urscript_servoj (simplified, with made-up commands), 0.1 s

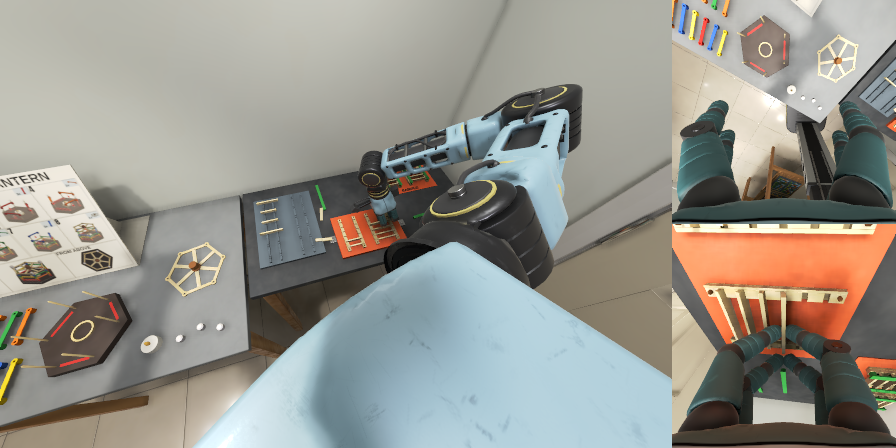R joints 41 92 -78 115 69 -75 60, 267 -466 835, -24 -22 -94, 86 -50 -11, 1, tips 19 -9 131, 19 8 132, -19 6 131, -19 -8 131. L joints 98 40 -70 76 -90 115 -53, 533 249 1180, 0 0 -100, 0 -100 0, 112, tips 19 66 131, 19 -66 131, -19 -66 131, -19 66 131. Torso joints 744. Base. Head -47 57. Camera 102 -52 1431, 38 -40 -84, -73 -69 0
right: servoj([0.7123, 1.5990, -1.3622, 2.0032, 1.2037, -1.3027, 1.0388])
right: rq_move(252)
right: set_thumb([0.019, -0.009, 0.131])
right: set_index([0.019, 0.008, 0.132])
right: set_middle([-0.019, 0.006, 0.131])
right: set_ring([-0.019, -0.008, 0.131])
left: servoj([1.7034, 0.6972, -1.2243, 1.3231, -1.5749, 2.0132, -0.9273])
left: rq_move(0)
left: set_thumb([0.019, 0.066, 0.131])
left: set_index([0.019, -0.066, 0.131])
left: set_middle([-0.019, -0.066, 0.131])
left: set_ring([-0.019, 0.066, 0.131])
set_torso([0.744])
set_base([0.000, 0.000, 0.0000])
set_head([-0.8143, 0.9866])

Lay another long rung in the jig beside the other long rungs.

right: rq_move(241)
right: set_thumb([0.019, -0.011, 0.131])
right: set_index([0.019, 0.011, 0.132])
right: set_middle([-0.019, 0.009, 0.131])
right: set_ring([-0.019, -0.010, 0.131])
set_head([-0.8126, 0.9866])
